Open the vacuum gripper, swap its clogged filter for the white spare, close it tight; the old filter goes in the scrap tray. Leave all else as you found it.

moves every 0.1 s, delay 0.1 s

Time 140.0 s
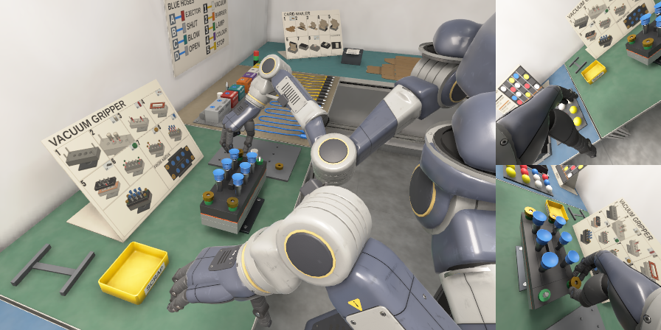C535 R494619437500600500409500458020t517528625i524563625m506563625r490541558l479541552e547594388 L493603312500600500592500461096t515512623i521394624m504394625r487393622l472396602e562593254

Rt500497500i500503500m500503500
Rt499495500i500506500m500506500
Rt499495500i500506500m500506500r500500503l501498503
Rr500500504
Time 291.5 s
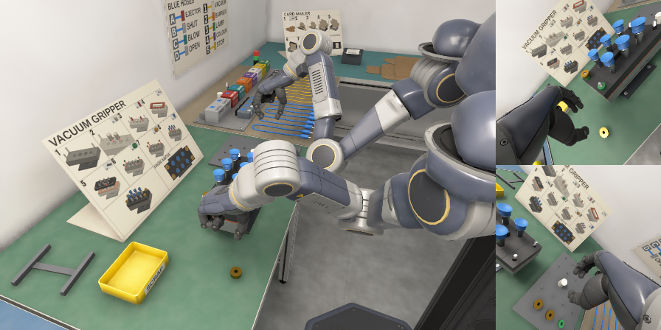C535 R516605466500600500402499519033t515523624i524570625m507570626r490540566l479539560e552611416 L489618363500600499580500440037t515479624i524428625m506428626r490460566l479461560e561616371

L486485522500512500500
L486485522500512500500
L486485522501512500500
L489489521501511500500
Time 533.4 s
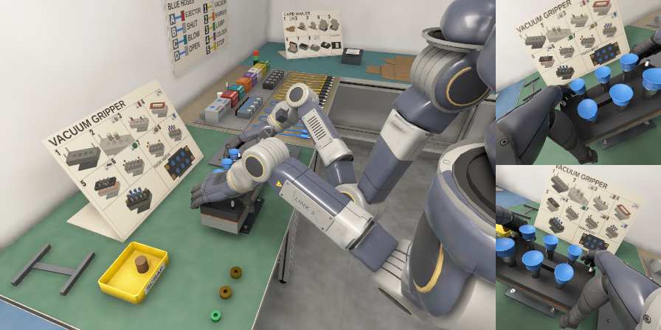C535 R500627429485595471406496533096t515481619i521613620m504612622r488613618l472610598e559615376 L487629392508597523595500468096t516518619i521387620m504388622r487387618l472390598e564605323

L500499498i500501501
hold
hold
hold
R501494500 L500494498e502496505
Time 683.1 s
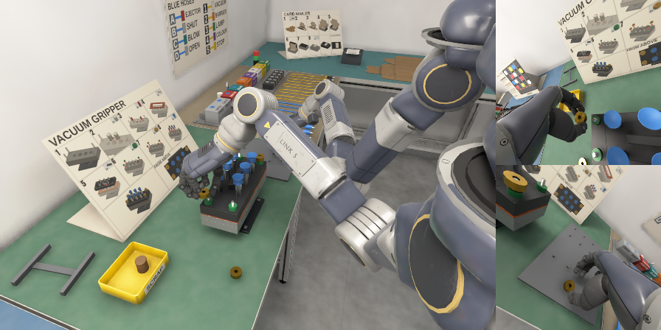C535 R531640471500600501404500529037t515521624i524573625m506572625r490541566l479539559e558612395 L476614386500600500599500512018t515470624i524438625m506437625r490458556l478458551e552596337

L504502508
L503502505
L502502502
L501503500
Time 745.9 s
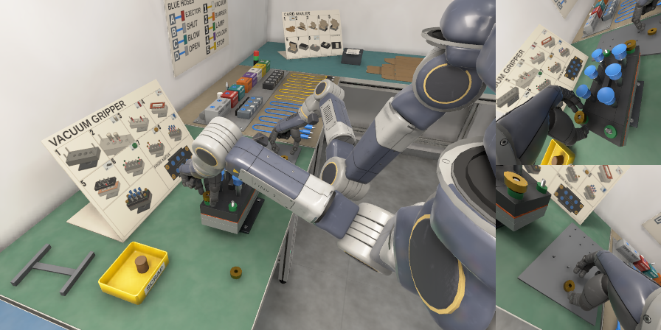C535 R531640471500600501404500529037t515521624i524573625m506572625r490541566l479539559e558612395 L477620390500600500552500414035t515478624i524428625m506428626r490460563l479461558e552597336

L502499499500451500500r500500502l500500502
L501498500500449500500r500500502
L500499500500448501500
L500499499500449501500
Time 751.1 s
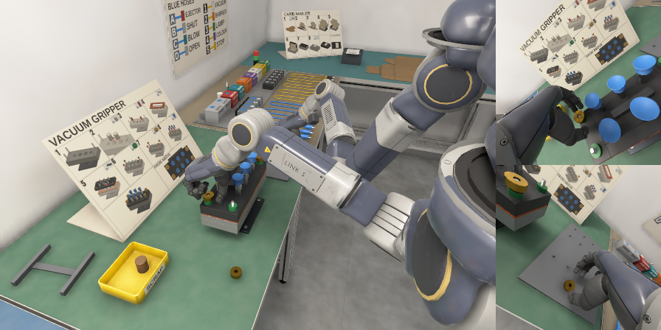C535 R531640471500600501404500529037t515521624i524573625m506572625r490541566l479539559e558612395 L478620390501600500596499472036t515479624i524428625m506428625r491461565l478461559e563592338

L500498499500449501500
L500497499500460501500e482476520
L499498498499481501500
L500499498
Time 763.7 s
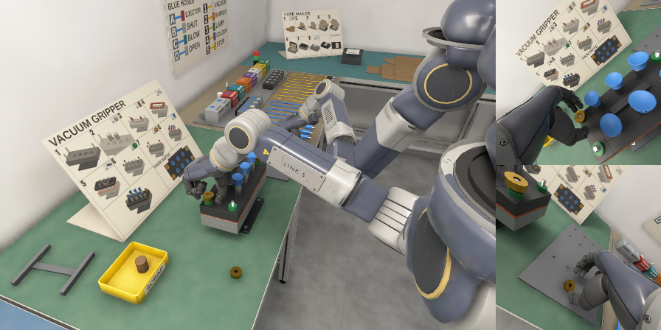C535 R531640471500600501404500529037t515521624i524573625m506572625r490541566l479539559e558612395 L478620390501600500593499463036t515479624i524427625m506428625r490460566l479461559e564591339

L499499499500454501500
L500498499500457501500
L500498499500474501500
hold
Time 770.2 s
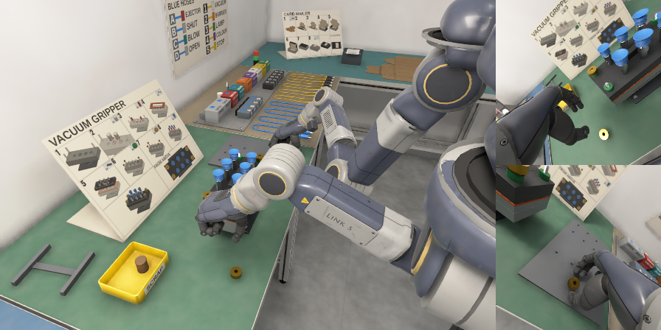C535 R531646472500600500404500529037t515521624i524573625m506572625r490541566l479539559e559613394 L489623361499600500591501459036t516479624i524428626m506427625r490460566l479461560e578601320

L505517498e461541449
L505517497e454537447
L506517496e461523455
L507518497e466514461
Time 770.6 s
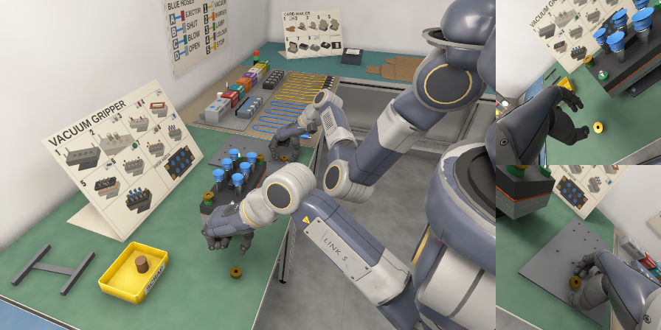C535 R531648472500600500404500529037t515521624i524573625m506572625r490541566l479539559e559613394 L492630360499600500592501461036t516479624i524428626m506427625r490460566l479461560e566615301

L507518498
L504516498
L501514499
L500513499500500499500
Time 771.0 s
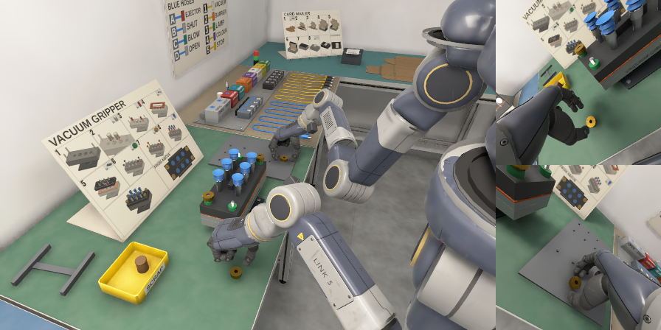C535 R531648472500600500404500529037t515521624i524573625m506572625r490541566l479539559e559613394 L494638359499600500592501461036t516479624i524428626m506427625r490460566l479461560e554619286

L500511499
hold
hold
L501499499
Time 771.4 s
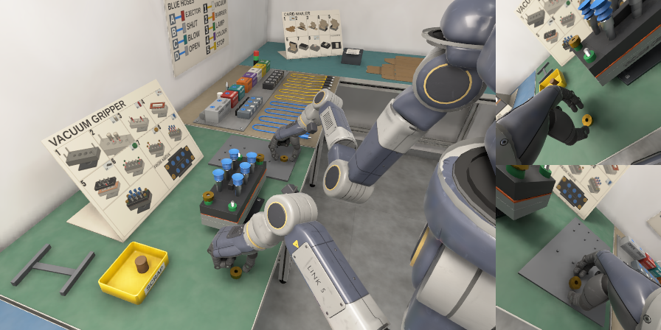C535 R531648472500600500404500529037t515521624i524573625m506572625r490541566l479539559e559613394 L494643359500600500592500461036t516479624i524428626m506427625r490460566l479461560e551620282

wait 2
Rt500503500i500498500m500497500
Rt500504500i500496500m500496500
Rt500504500m500496500
Rt500504500i500496500m500496500
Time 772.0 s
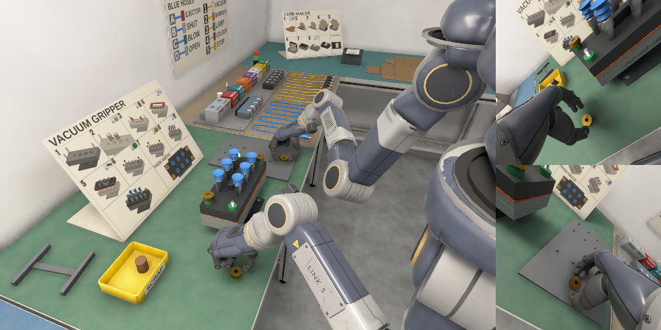C535 R531648472500600500404500529032t515523624i524571625m506570625r490541566l479539559e559613394 L494642359500600500592500461036t516479624i524428626m506427625r490460566l479461560e551620282

Rt500503500i500496500m500496500
Rt500503500m500496500
Rt500504500i500496500m500496500
Ri500496500m500496500
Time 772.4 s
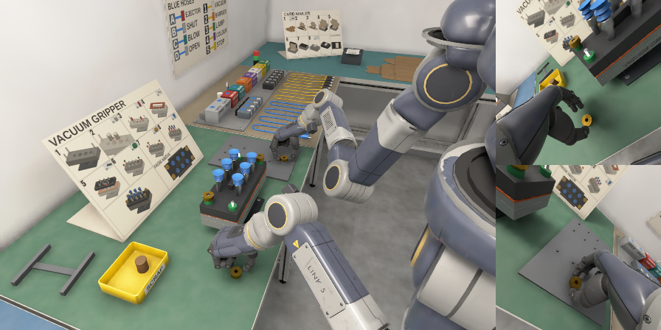C535 R531648472500600500404500529024t515527624i524566625m506565625r490541566l479539559e559613394 L494642359500600500592500461036t516479624i524428626m506427625r490460566l479461560e551620282

Rt500499500i500496500m500501500
Rt500503499i499500500m500498499
Rt501512497i499497499m500495498r500500498l500500499
Rt501516496i499495499m500493498r500500497l500500497
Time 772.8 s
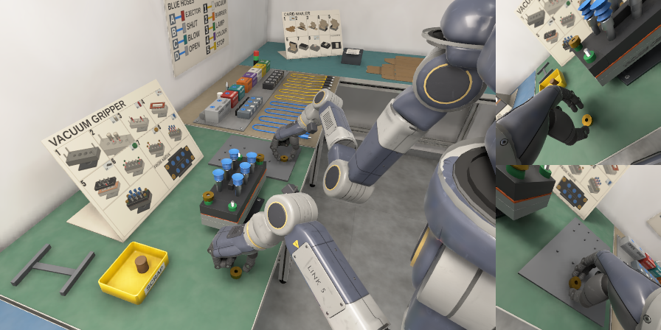C535 R531648472500600500404500529022t515527624i524564625m506564625r490541566l479539559e559613394 L494642359500600500592500461036t516479624i524428626m506427625r490460566l479461560e551620282

Ri499494498
Ri499493498m500492497r500500497l501500497
R501496499r500500497
R501492499t501514496l500501498
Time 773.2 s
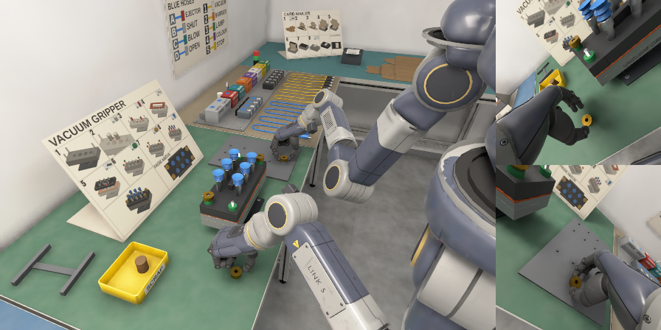C535 R531648472500600500404500529019t515530624i523564625m506564625r490540563l479539556e559613394 L494642359500600500592500461036t516479624i524428626m506427625r490460566l479461560e551620282

R501490499i499494498m499492497r500500497l500500498
R500489498
R497485496500498500500t501515496r500501497l500501498e492496503
R494481493500495500500l500501498
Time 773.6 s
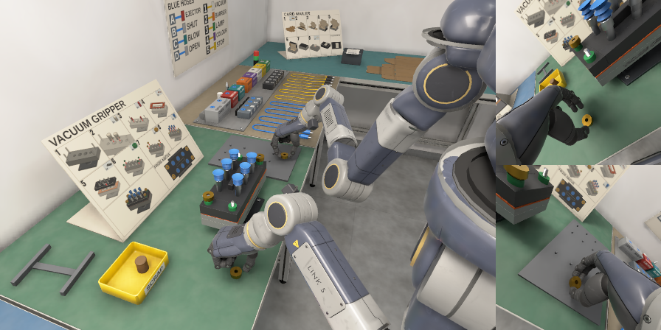C535 R531644472500600500404500529019t515530624i524563625m506563625r491540559l479540554e559613394 L494642359500600500592500461036t516479624i524428626m506427625r490460566l479461560e551620282

R492479492500494500500i499493498m500492497r499501498
R491479491500494500500t501516495r499501498l500501499
R491479491500494500500m500491497
R491479491500493500500r500501499l500501499
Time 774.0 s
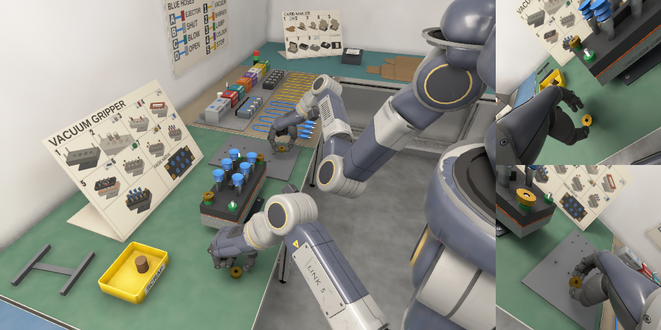C535 R528636469500600501402500522019t515530624i524564625m506563625r490542557l479541552e555611396 L494642359500600500592500461036t516479624i524428626m506427625r490460566l479461560e551620282

R488480489500492500500t501517495i499492498m500491496r500501499
R483481486500490500500
R480482483499488500500
R480481483499488500500t501518494m500490496
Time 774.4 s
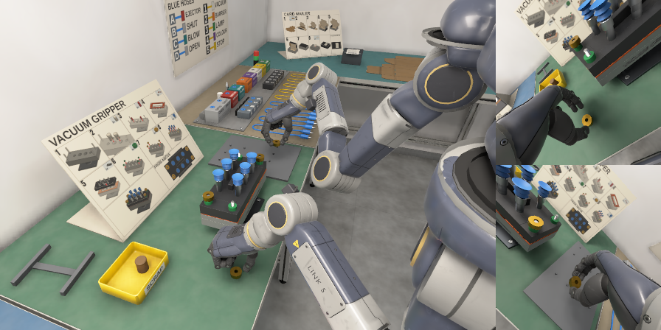C535 R522627464500600501400500509018t515530624i524563625m506563625r490543556l478542551e552609398 L494642359500600500592500461036t516479624i524428626m506427625r490460566l479461560e551620282

R480482483500488500500i498492497
R480482483500488500500t501519494
R480481483500488500500m499490496
R481481484500489500500
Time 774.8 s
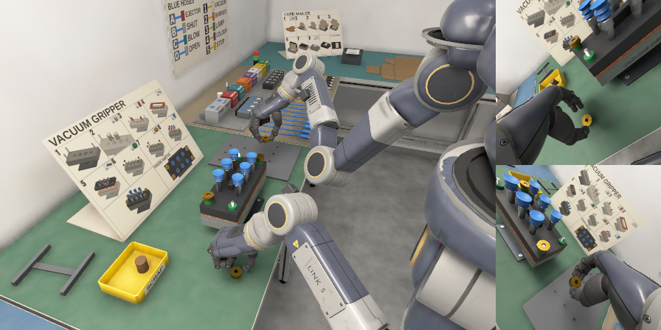C535 R513619457500600500401500490018t515530624i524563625m507563625r490543556l478542551e548606399 L494642359500600500592500461036t516479624i524428626m506427625r490460566l479461560e551620282

R482487484500490501500
R484494484500491501500e491495495
R485498484500493500500
R485498484499493500500
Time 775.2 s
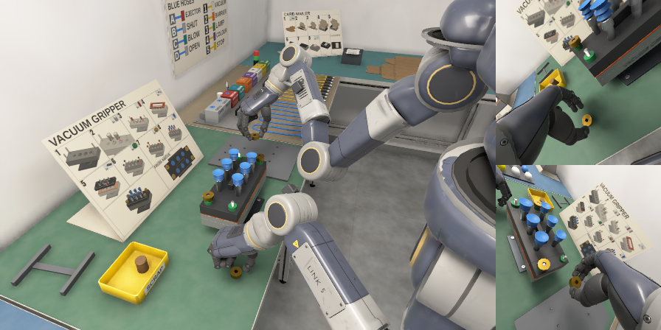C535 R505614450500600501403500474018t515530624i524563625m506563625r490543556l478542551e544603399 L494642359500600500592500461036t516479624i524428626m506427625r490460566l479461560e551620282

R485498485500493500500
R486498485500493500500
R492498490500495501500
R498499496
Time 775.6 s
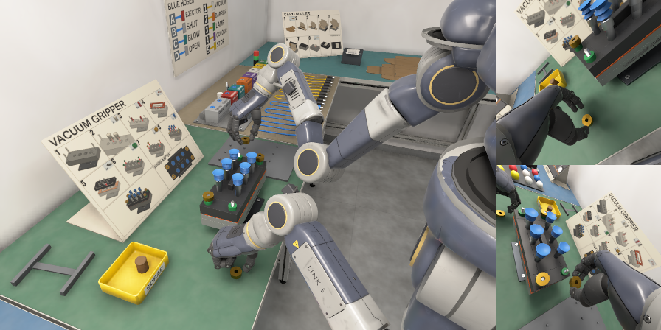C535 R498613444500600500407500464018t515530624i524563625m506563625r490543556l478542551e542602397 L494642359500600500592500461036t516479624i524428626m506427625r490460566l479461560e551619282

hold
R501499499
hold
hold
R498500494500499500500
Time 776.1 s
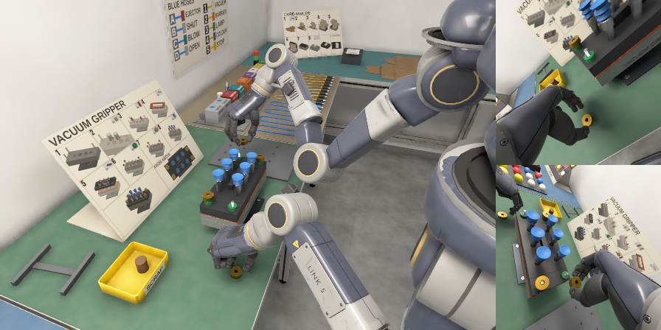C535 R497613443499600500407500463018t515530624i524563625m506563625r490543556l478542551e542602397 L494642359500600500592500461036t516479624i524428626m506427625r490460566l479461560e551619282

R495502489500497500500
R494502487500496500500
R495502488500497500500
R497502492
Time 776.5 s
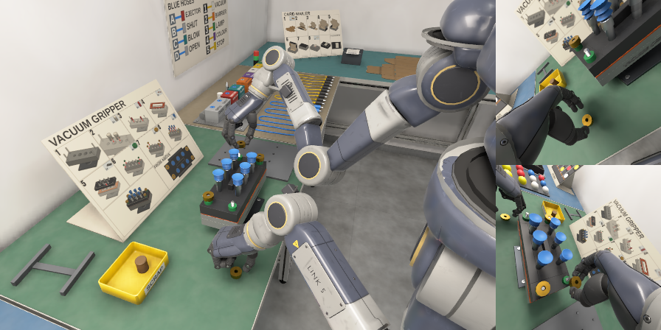C535 R495614439499600500409500459018t515530624i524563625m506563625r490543556l478542551e542603395 L494642359500600500592500461036t516479624i524428626m506427625r490460566l479461560e551619282

R499502496
R500503497
R501503497
R501501498
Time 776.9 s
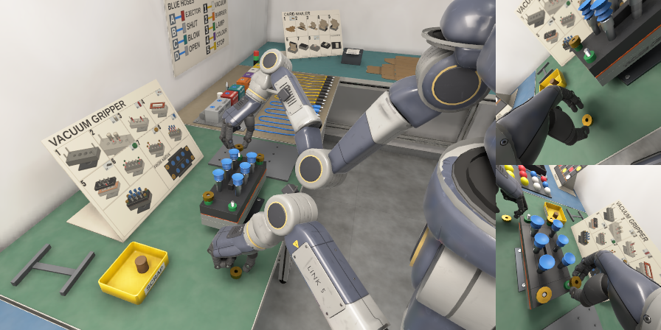C535 R494616437500600500409500458018t515530624i524563625m506563625r490543556l478542551e543604393 L494642359500600500592500461036t516479624i524428626m506427625r490460566l479461560e551619282

hold
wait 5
R500500499
R500501499
R500501499
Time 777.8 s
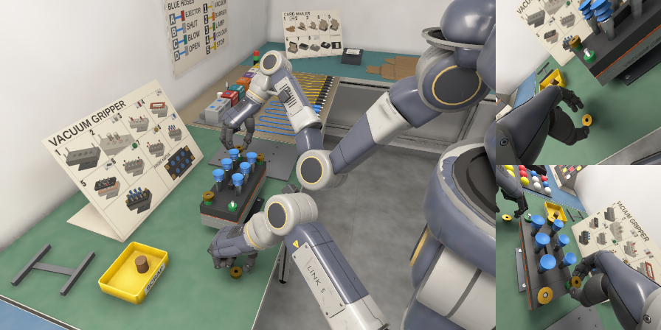C535 R494616437499600500409500458018t515530624i524563625m506563625r490543556l478542551e543604393 L494642359500600500592500461036t516479624i524428626m506427625r490460566l479461560e551619282

R501502499
R501502499
R501502499
R501503499
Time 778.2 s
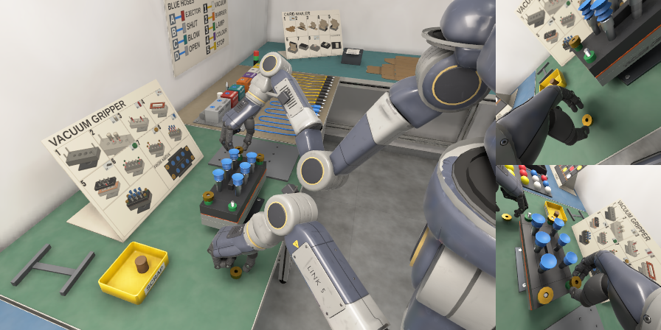C535 R494617437499600500409500458018t515530624i523563625m506563625r490543556l478542551e543605393 L494642359500600500592500461036t516479624i524428626m506427625r490460566l479461560e551619282

hold
hold
hold
R500499499500507500500
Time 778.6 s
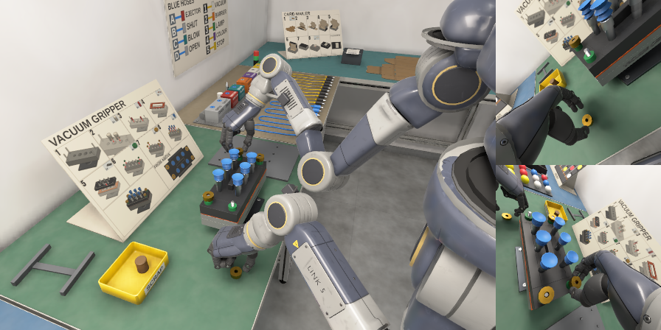C535 R494618437500600500409500458018t515530624i523563625m506563625r490543556l478542551e544605393 L494642359500600500592500461036t516479624i524428626m506427625r490460566l479461560e551619282

R500499499500515500500
R501499499500519500500
R501500499500519500500
R501500499501518500500
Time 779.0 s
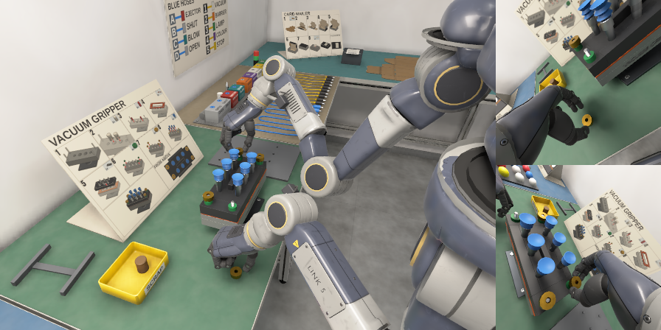C535 R494618437500600500403500476018t515530624i523563625m506563625r490543556l478542551e546607389 L494642359500600500592500461036t516479624i524428626m506427625r490460566l479461560e551619282

R501500499501518500500
R501499499500518500500
R501499499500518500500e504504487
R500500499500519500500
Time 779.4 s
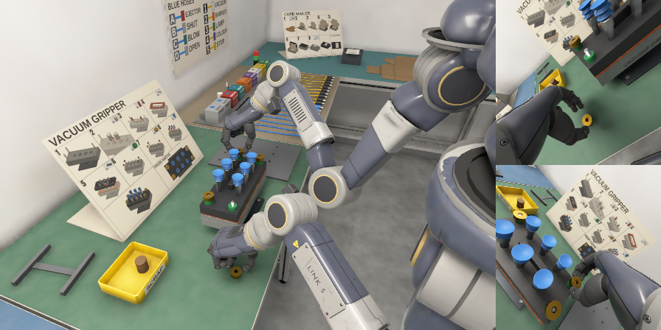C535 R494618437500600500400500504018t515530624i523563625m506563625r490543556l478542551e550610384 L494642359500600500592500461036t516479624i524428626m506427625r490460566l479461560e551619282

R501500499500519500500
R501499499500518500500
R501499499500518500500
R501499499501518500500 L501500499
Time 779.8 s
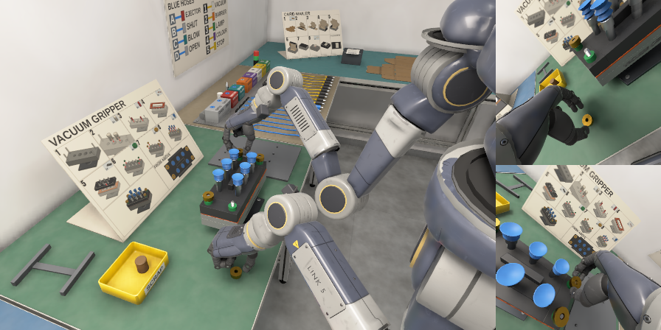C535 R494619437500600500405500532018t514530624i524563625m506563625r490543556l478542551e552612379 L494642359500600500592500461036t516479624i524428626m506427625r490460566l479461560e551620283

R501499499501518500500
R501499499500518500500
R501500499500518500500
R501500499500519500500
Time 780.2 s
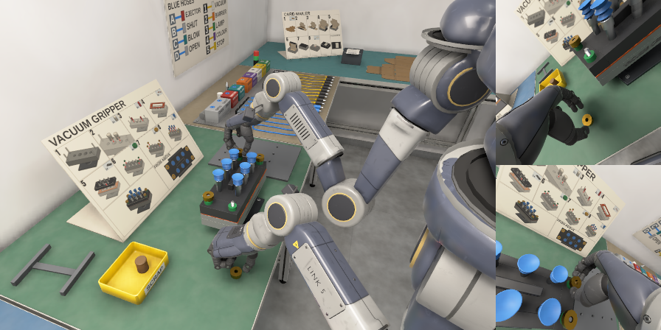C535 R494619437500600500418500557018t514530624i524563625m506563625r490543556l478542551e555613375 L494642359500600500592500461036t516479624i524428626m506427625r490460566l479461560e551620282

R501500499500519499500
R501500499500518499500
R501500499500518500500
R501500499500518500500
